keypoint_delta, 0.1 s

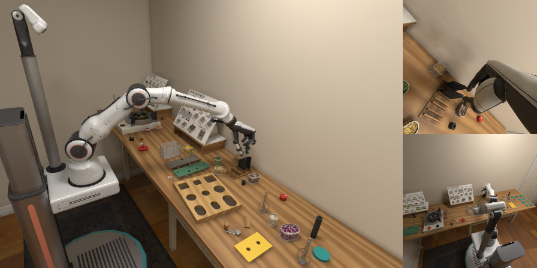R 274 604 1122, 21 94 -27, 83 -3 55, 7, tips 22 46 176, 22 87 178, 8 62 105, -14 57 94, -30 55 85. Base. Camera 748, 2 41 91, 100 -5 0

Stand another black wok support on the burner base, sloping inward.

R499502502498500498505499503i500501500m500500500r500500500l500500500 B500500500
